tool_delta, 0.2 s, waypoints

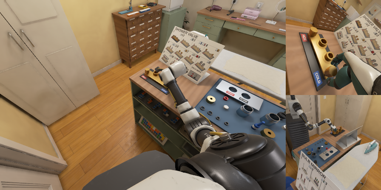R 181 573 586, 1 100 0, 14 0 99, 45, tips 15 17 124, 24 77 126, 6 77 125, -10 41 66, -22 39 60. Base. Head -25 50. Camera 643, 0 77 63, 100 0 0

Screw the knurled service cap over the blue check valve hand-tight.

R500500499500501443501t500500500i500500500m500500500r500500500l500500500 B500500500 E504499
